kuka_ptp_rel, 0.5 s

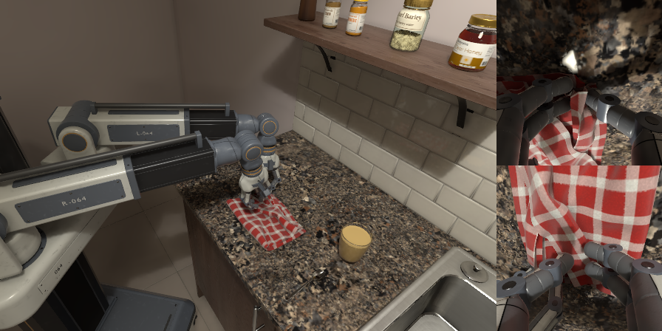R joints -35 91 167 6 -79 171, 558 211 59, 11 19 -98, -72 -66 -21, 10, tips 0 -14 145, 12 13 146, -12 13 147. L joints 20 86 122 13 -87 -170, 573 307 17, 7 -22 -97, 86 51 -6, 11, tips 0 13 143, 12 -14 144, -12 -14 145. Torso joints 692. Camera 646 -485 744, -14 78 -61, 98 19 2

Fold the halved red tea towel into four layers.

R: PTP_REL {A1 0.09, A2 -1.40, A3 -26.7, A4 1.16, A5 8.70, A6 -8.01}
R: GRIP(33.8)
R: SET_thumb({thumb_x 0.0, thumb_y -11.4, thumb_z 0.4})
R: SET_index({index_x 0.0, index_y 12.2, index_z 0.3})
R: SET_middle({middle_x 0.0, middle_y 12.0, middle_z 0.5})
L: GRIP(15.8)
L: SET_thumb({thumb_x 0.0, thumb_y 1.5, thumb_z 0.4})
L: SET_middle({middle_x 0.0, middle_y -0.4, middle_z 0.9})
